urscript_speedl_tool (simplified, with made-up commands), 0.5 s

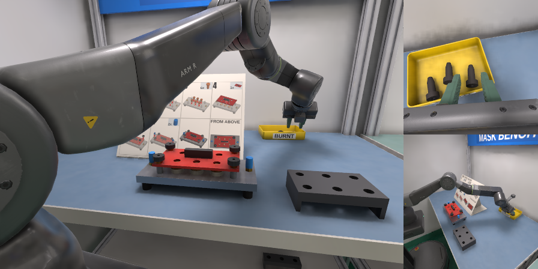R 374 203 822, 18 74 64, 96 0 -27, 35. Base. Camera 265, 0 28 96, 100 2 0

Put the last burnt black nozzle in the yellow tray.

speedl(in_tool([-0.008, -0.061, -0.243, 0.00, -0.20, 0.01]), a=5)
rq_move(174)
set_base([0.000, 0.000, 0.000])
